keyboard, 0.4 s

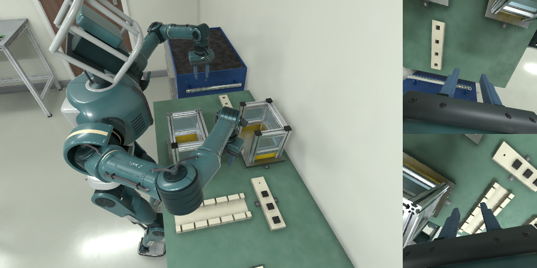R 84 668 505, -1 100 1, 84 1 -54, 43. L 1 596 960, 1 100 3, -98 1 -20, 43. Base. Camera 857, 0 73 69, 100 0 0

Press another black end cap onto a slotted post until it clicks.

R> d68 f46 s20 q17
